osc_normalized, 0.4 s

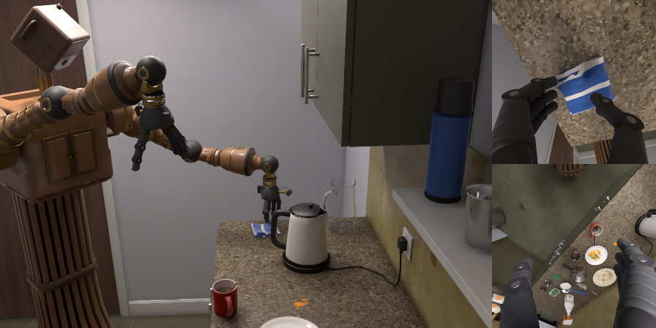R 681 2 556, 0 0 -100, 0 100 0, 126, tips 0 -75 145, 23 74 147, 0 74 147, -23 74 147. L 483 673 64, 0 0 -100, 38 -93 0, 52, tips 0 36 145, 23 -34 147, 0 -34 147, -23 -34 147. Camera 1717 -712 986, -66 67 -35, 72 70 -3

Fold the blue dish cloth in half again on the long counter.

[0.000, 0.000, 0.000, 0.000, 0.000, 0.000, -1.00, 0.000, 0.000, 0.000, 0.000, 0.000, 0.000, 0.000, 0.000, 0.000, 0.000, 0.000, 0.000, -0.020, -0.012, -0.013, 0.001, 0.002, 0.432, 0.17, 0.000, 0.000, 0.000, 0.000, 0.000, 0.000, 0.000, 0.000, 0.000, 0.000, 0.000, 0.000]
